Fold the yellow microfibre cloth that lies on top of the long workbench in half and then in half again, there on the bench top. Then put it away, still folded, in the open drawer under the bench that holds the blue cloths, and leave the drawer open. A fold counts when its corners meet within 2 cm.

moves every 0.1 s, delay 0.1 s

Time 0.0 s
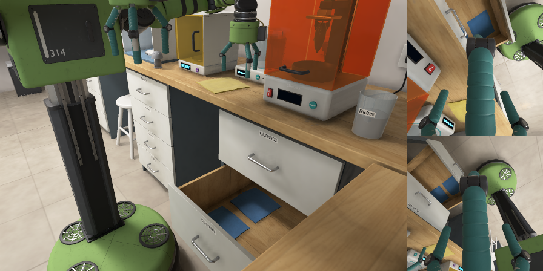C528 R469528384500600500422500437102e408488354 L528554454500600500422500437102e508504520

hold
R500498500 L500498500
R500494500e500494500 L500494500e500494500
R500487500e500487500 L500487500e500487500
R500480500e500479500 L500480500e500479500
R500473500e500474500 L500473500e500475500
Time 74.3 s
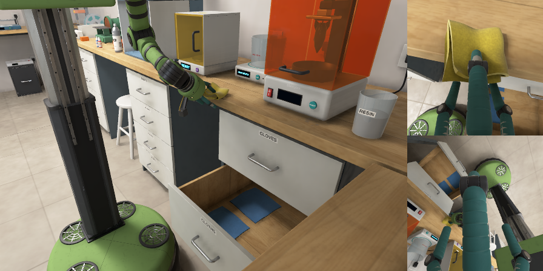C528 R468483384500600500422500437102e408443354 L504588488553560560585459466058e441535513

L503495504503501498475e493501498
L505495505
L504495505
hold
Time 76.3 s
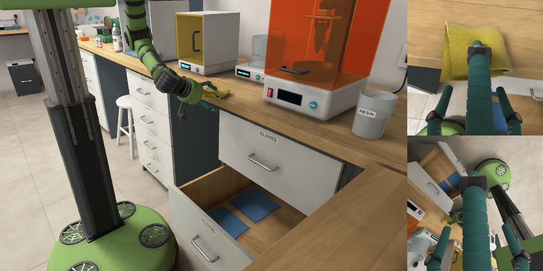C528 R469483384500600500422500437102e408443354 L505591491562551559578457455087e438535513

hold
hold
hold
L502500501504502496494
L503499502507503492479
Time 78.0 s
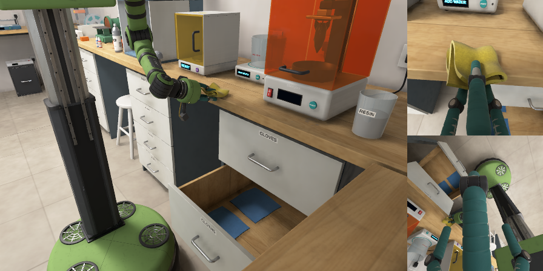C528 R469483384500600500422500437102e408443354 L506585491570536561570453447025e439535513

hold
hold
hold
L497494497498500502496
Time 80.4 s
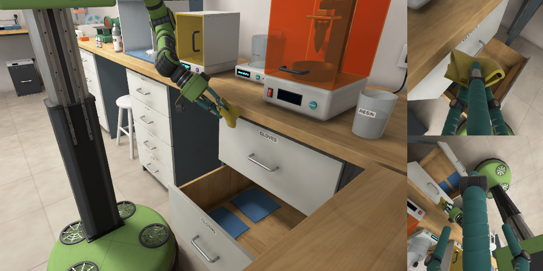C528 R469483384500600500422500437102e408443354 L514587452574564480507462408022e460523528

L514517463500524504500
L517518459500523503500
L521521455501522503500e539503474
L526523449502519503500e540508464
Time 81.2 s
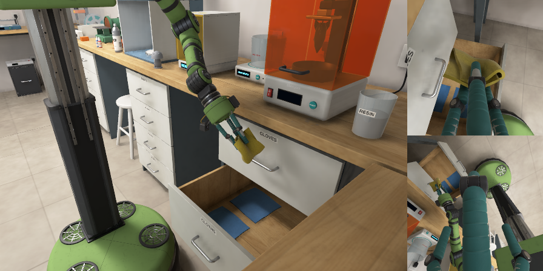C528 R469483384500600500422500437102e408443354 L527600426555569453470464412022e482526512

L531521453502513503500e529501448
L524516463502510502500
L518511473501507501500
L510506485501505501500
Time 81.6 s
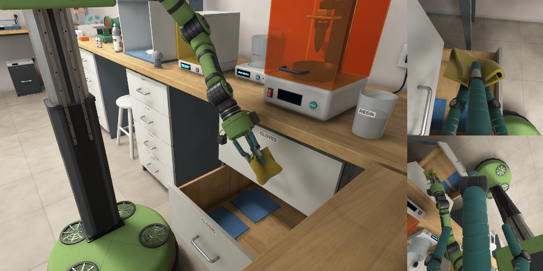C528 R469483384500600500422500437102e408443354 L538608410546571447458465416022e492527496

hold
hold
hold
L500500499
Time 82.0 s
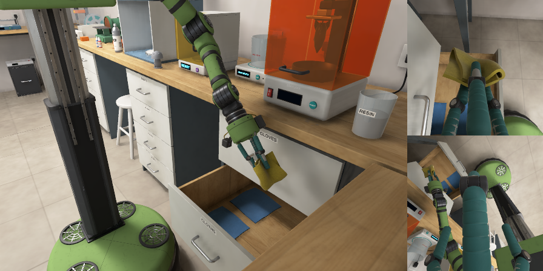C528 R469483384500600500422500437102e408443354 L540609407543572446455465418022e494527491

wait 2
L500500500
hold
L500500500e496503500
Le489508501
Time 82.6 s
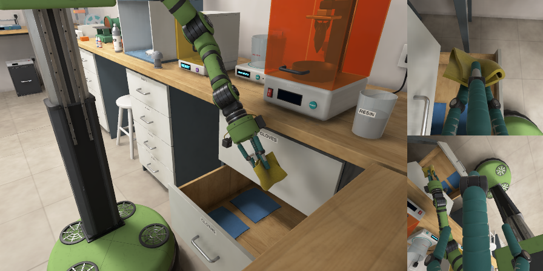C528 R469483384500600500422500437102e408443354 L540609407543572446455465418022e494527491

Le482513502
Le477516501
Le475518500
Le473518498
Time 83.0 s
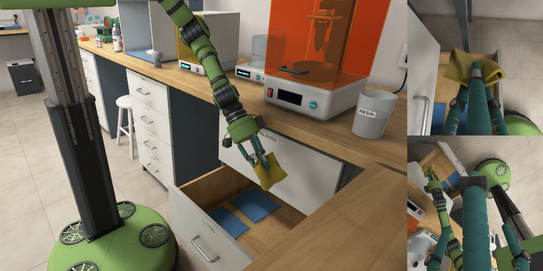C528 R469483384500600500422500437102e408443354 L540609407543572446455465418022e490530491

Le472518496
Le471517494
Le470517491
Le469516488
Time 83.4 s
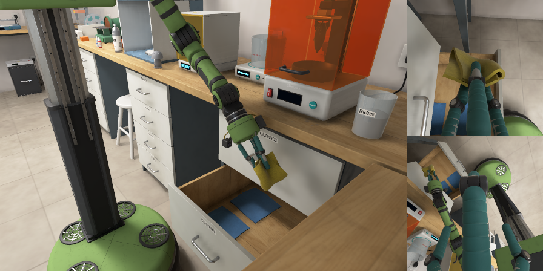C528 R469483384500600500422500437102e408443354 L540609407543572446455465418022e482535490

Le468516485
Le470514484
hold
hold
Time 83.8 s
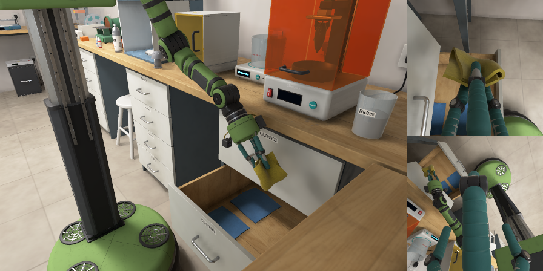C528 R469483384500600500422500437102e408443354 L540609407543572446455465418022e473540486

hold
hold
hold
hold
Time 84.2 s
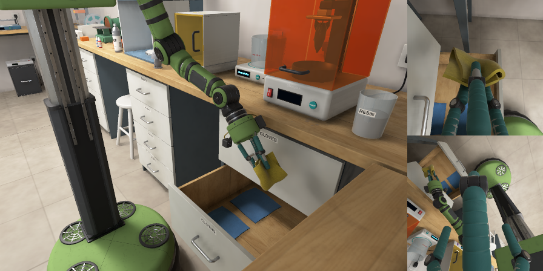C528 R469483384500600500422500437102e408443354 L540609407543572446455465418022e470541484

hold
R500502500 L500502500
R500505500e500505500 L500506500e498506499
R500510500e500510500 L500510500e498511499
R500516500e500516500 L500515500e498517499
R500520500e500520500 L500520500e499521500
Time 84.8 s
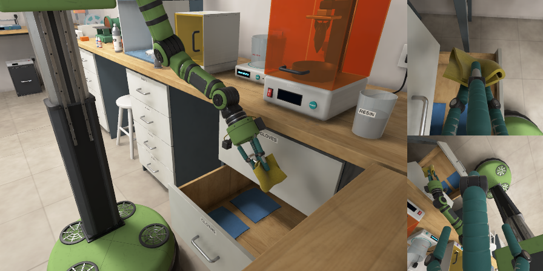C528 R469485384500600500422500437102e408444354 L540610407543572446455465418022e470542484

R500525500e500525500 L500525500e500525500
R500530500e500529499 L500530500e500528499
R500534500e500532499 L501534500e501529498
R500535500e500533499 L501535500e501529498
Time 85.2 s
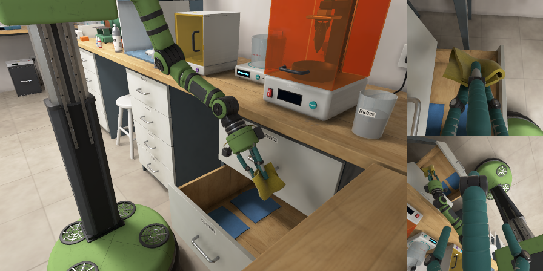C528 R469493384500600500422500437102e408451354 L540619407543572446455465418022e470549484

R500533500e500531499 L500533500e501529499
R500530500e500530500 L500530500e500529500
R500529500e500529500 L500528500e500529501
R500529500e500529500 L500528500e500529501
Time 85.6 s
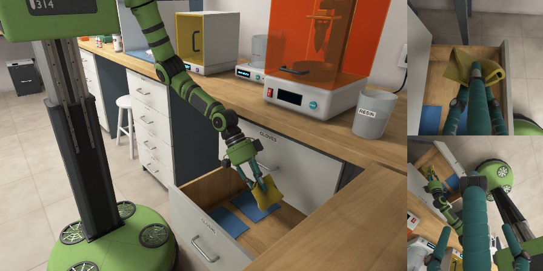C528 R469503384500600500422500437102e408461353 L540629407543572446455465418022e470559483

R500529500e500529500 L500529500e500529500
R500528500e500528500 L500529500e500529500
R500529500e500529500 L500530500e500529500
R500528500e500529500 L500528500e500529500
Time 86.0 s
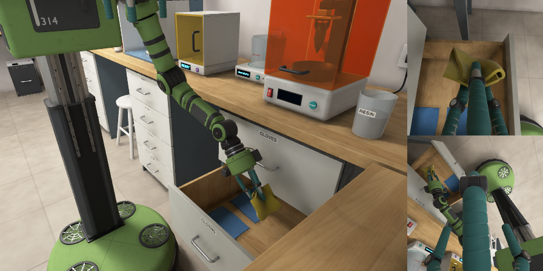C528 R469513384500600500422500437102e408470353 L540638407543572446455465418022e470568483

R500530500e500529500 L500529500e500529500
R500529500e500529500 L500529500e500529500
R500529500e500529500 L500529500e500529500
R500529500e500529500 L500529500e500529500
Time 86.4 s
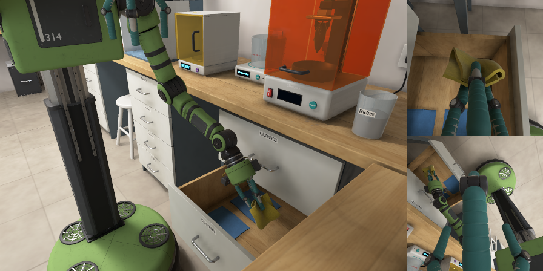C528 R469522384500600500422500437102e408479353 L540647407543572446455465418022e470577483

R500529500e500529500 L500528500e500529500
R500528500e500529500 L500528500e500529501
R500529500e500529500 L500529500e500529500
R500528500e500529500 L500529500e500529500
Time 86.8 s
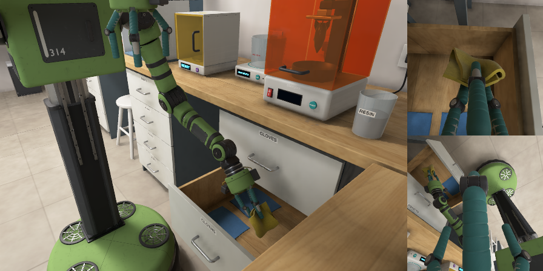C528 R469531384500600500422500437102e408488353 L540656407543572446455465418022e470586483

R500529500e500529500 L500529500e500529500
R500530500e500529500 L500529500e500529500
R500529500e500529500 L500528500e499529500
R500528500e500528500 L500528500e500529500
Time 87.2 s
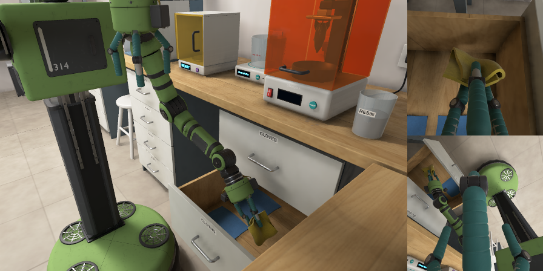C528 R469540384500600500422500437102e408498353 L540665407543572446455465418022e470595483

R500528500e500528500 L500528500e500529501
R500529500e500529500 L500529500e500529501
R500529500e500530500 L500530500e500529500
R500529500e500529500 L500529500e500529500
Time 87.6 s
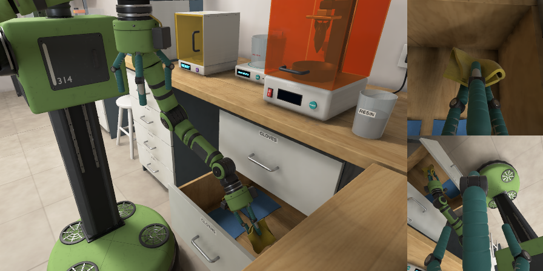C528 R469549384500600500422500437102e408506353 L540674407543572446455465418022e470604483

R500529500e500529500 L500529500e500529500
R500529500e500529500 L500529500e500529500
R500529500e500529500 L500529500e500529500
R500528500e500528500 L500528500e499529501
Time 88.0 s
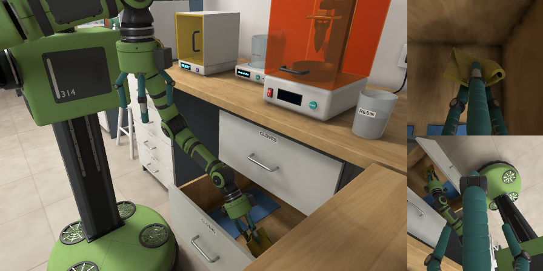C528 R469558384500600500422500437102e408516353 L540683407543572446455465418022e470613483

R500525500e500527501 L500524500e499529502
R500520500e500523502 L500520500e498527503
R500514500e500517501 L500515500e499520503
R500509500
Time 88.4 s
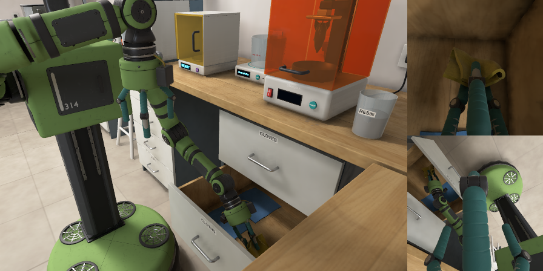C528 R469565384500600500422500437102e408524354 L540690407543572446455465418022e470622484

hold
hold
hold
hold
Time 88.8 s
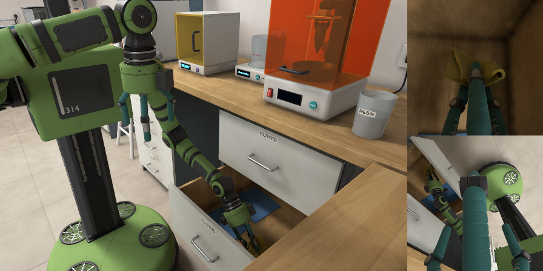C528 R469567384500600500422500437102e408527354 L540692407543572446455465418022e470625484

L500501500
R500500500
hold
L499505500
L499513500501500500500
L497521501502500501500
L496526503503500501500
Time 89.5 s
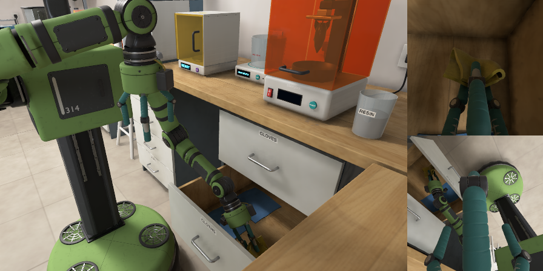C528 R469567384500600500422500437102e408527354 L540694407543572446455465418022e470625483

L495526505503500501500
L494523507503500501500
L493520508502500502500
L493517508
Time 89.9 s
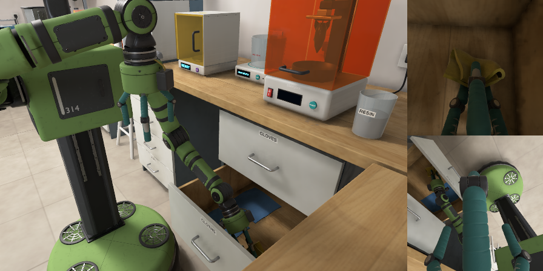C528 R469567384500600500422500437102e408527354 L539701408543574448456467417022e471625480

L493516509502500502500
L493515510
L494513509
hold
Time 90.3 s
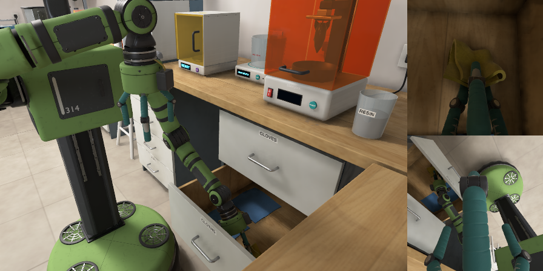C528 R469567384500600500422500437102e408527354 L537706411541576449456468416022e471625480

L498505503
hold
hold
hold
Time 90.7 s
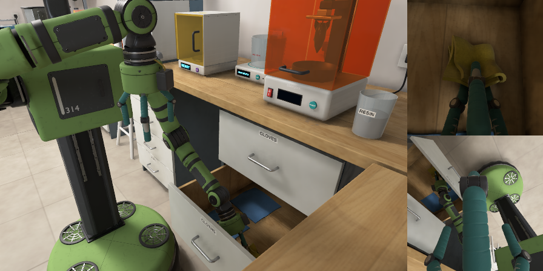C528 R469567384500600500422500437102e408527354 L535709412541576450456468416022e471625480

L498501502501500501500
L496501504
L494501506502501502500
L494501507503501503500
L495501506508501506500
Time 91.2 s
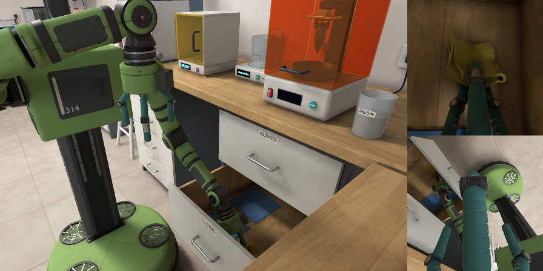C528 R469567384500600500422500437102e408527354 L534709413540577450456468416022e470625481

L497501505513500510508
L498500503517500513500
L498500503519500515513
L498499504519500515500
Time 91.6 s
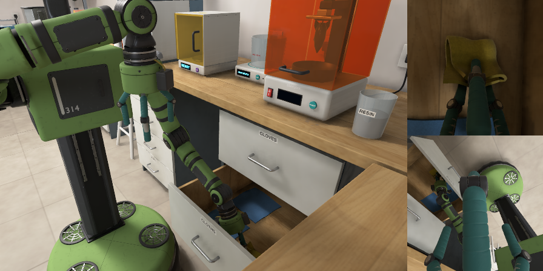C528 R469567384500600500422500437102e408527354 L533709415531586461459475412033e471625480

L497499505518500513510
L496499506515500511500
L495500506511500508511
L495501506508500506500
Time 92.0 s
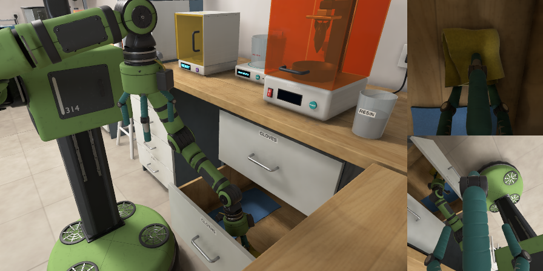C528 R469567384500600500422500437102e408527354 L532709416518596477462485409052e477623474

L496502506506500505505
L497501505505500504500
hold
L498495502
